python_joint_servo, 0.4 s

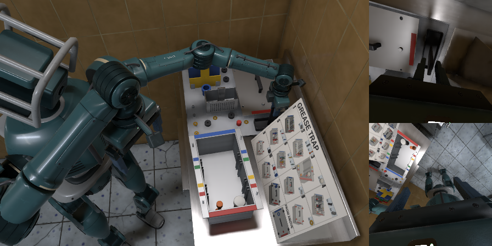R joints 133 3 -79 67 -52 115 -103, 351 29 562, 0 0 -100, 0 -100 0, 110. L joints 72 65 -80 47 89 -80 22, 469 610 115, 0 0 -100, 64 -77 1, 24. Torso joints 493. Base. Camera 657 -166 1144, -37 42 -83, 82 57 -7
right.servo_j([2.313, 0.058, -1.377, 1.176, -0.912, 2.010, -1.795])
right.gripper.move(0.110)
left.servo_j([1.255, 1.129, -1.392, 0.824, 1.551, -1.400, 0.376])
left.gripper.move(0.024)
torso.move(0.493)
base.move(0.000, 0.000, 0.000)

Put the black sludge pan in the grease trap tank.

left.gripper.move(0.000)
